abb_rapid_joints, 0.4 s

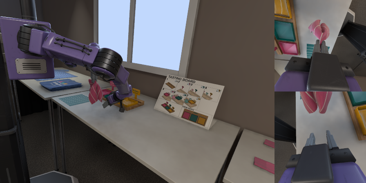R joints 78 46 66 94 -27 -50 -83, 427 -73 84, -22 73 -65, 96 29 0, 41. L joints 52 32 119 122 8 144 125, 381 74 213, 0 0 -100, -97 -26 0, 7. Torso joints 844. Base. Camera 87 -959 473, 51 81 -29, 85 -51 8
T_ROB_R: MoveAbsJ [78.0,45.7,65.6,94.4,-26.9,-49.8,-82.6], vmax, fine, tool0;
T_ROB_R: g_MoveTo 40.8;
T_ROB_L: MoveAbsJ [52.4,31.7,118.9,121.8,8.2,144.4,125.1], vmax, fine, tool0;
T_ROB_L: g_MoveTo 7.4;
Set_torso [844.4];
Set_base [0.0,0.0,0.0];

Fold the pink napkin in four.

T_ROB_R: MoveAbsJ [77.1,45.5,66.4,93.4,-25.7,-50.6,-83.6], vmax, fine, tool0;
T_ROB_L: MoveAbsJ [52.6,32.0,118.4,121.7,9.0,143.3,127.6], vmax, fine, tool0;
T_ROB_L: g_MoveTo 7.3;
Set_torso [845.3];
